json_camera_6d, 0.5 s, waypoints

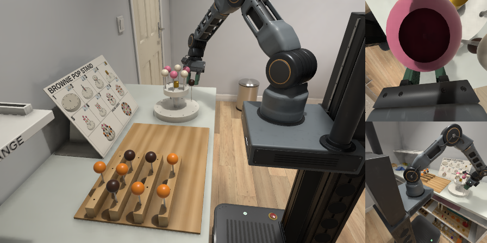R 47 -195 1144, -11 96 24, -94 -18 29, 32. Base. Camera 539, -1 -86 -50
{"arm": {"position": [0.047, -0.195, 1.144], "rotation": [-0.320, 0.190, -0.928, -0.941, -0.182, 0.287], "gripper": 0.032}, "base": [0.000, 0.000, 0.000]}

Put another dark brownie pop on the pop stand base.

{"arm": {"position": [0.048, -0.185, 1.149], "rotation": [-0.320, 0.190, -0.928, -0.941, -0.182, 0.287], "gripper": 0.028}, "base": [0.000, 0.000, 0.000]}
